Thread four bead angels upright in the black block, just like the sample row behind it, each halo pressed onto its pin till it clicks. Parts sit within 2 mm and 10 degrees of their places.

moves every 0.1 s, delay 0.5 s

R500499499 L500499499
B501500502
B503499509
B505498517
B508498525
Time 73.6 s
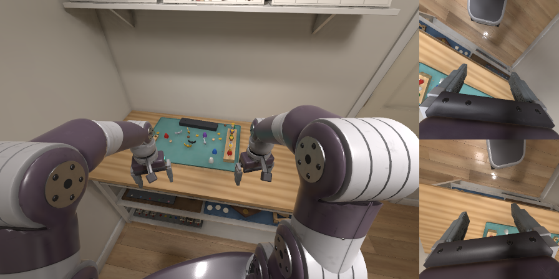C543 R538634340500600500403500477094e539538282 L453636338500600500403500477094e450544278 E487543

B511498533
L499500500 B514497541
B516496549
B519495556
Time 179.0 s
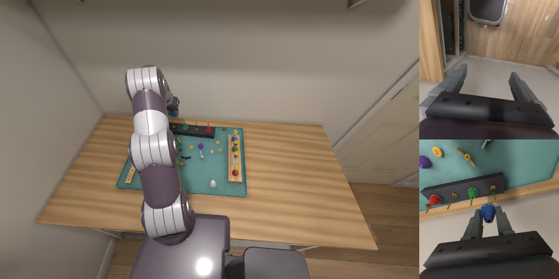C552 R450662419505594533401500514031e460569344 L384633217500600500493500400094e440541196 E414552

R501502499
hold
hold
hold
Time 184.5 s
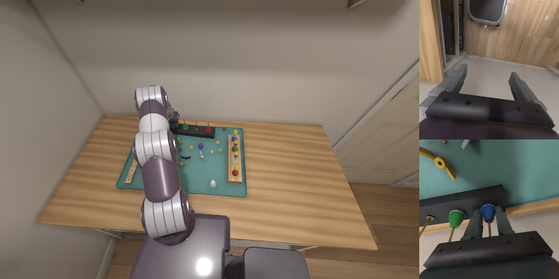C552 R448687422505594534401500514031e457586352 L384633217500600500493500400094e440541196 E414552

R500498499
hold
hold
hold
R501494499
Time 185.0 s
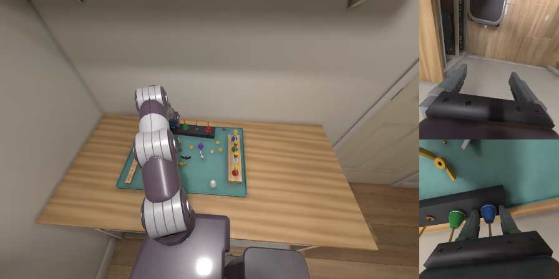C552 R448688422505594534401500514044e457587352 L384633217500600500493500400094e440541196 E414552

R501488499
R501483499
R500480499
R500476498
R501472498
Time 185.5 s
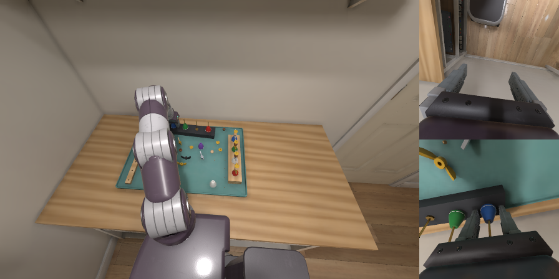C552 R448687422505594534401500514044e457586352 L384633217500600500493500400094e440541196 E414552

R501468499
R502465497
R508468489499499500500
R514474480499496500500
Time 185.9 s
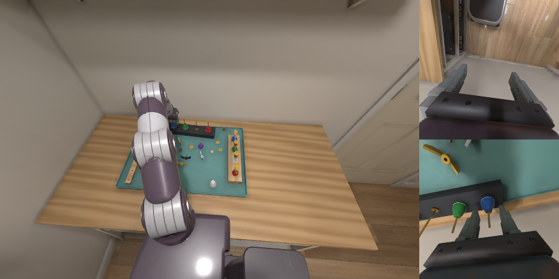C552 R448678421505594534401500513044e458580349 L384633217500600500493500400094e440541196 E414552

R519485472499492500500
R522496467499490500504
R523501465499489500500
R522502464498490500500
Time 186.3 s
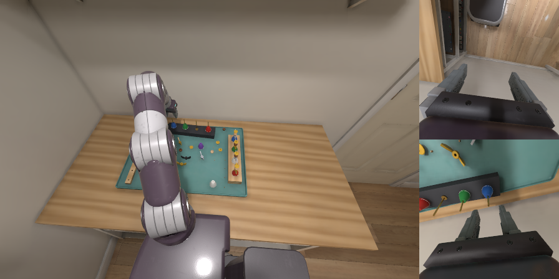C552 R449665419504594534401500513044e460570344 L384633217500600500493500400094e440541196 E414552

R522502463497494500497
R522503463e512485488 Le500501500
R523503463498502500500
R524504464497505499500
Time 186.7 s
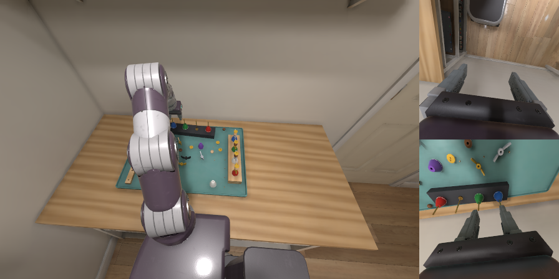C552 R458661406499594534400500498048e466560336 L384633217500600500493500400094e440541196 E414552

R524504464497506499500
R524502464498507500500
R525503464497507500500
R526504465497508500500
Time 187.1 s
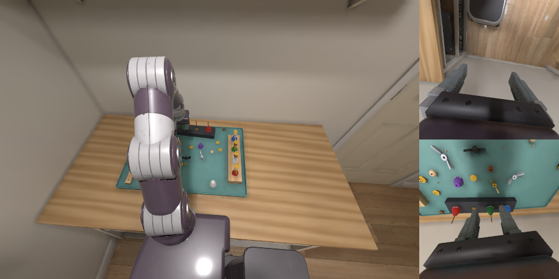C552 R468663390498595531400499494045e471553330 L384633217500600500493500400094e440542196 E414552

R526504465498509500500
R525503464498509500500
R525503463498509500500
R525502464498511500500
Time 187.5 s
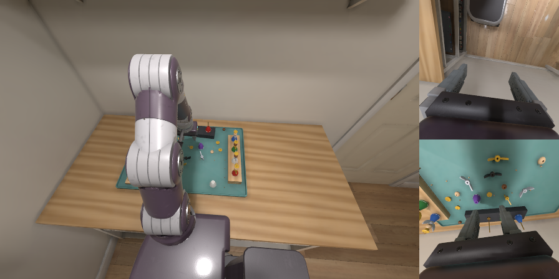C552 R478664375501596528400500504045e476549324 L384633217500600500493500400094e440542197 E414552

R527502465499512500500
R528504464499512500500
R527507465499513500500
R525511468499513500500e516505493
